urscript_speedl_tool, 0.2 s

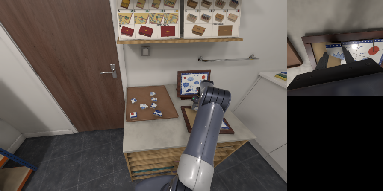R 429 624 599, 0 100 0, 99 0 17, 47. Base. Camera 1492, 0 63 77, 100 0 0

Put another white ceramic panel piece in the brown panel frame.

speedl(in_tool([0.000, 0.001, 0.017, 0.00, 0.00, 0.00]), a=5)
rq_move(169)
set_base([0.000, 0.000, 0.00])
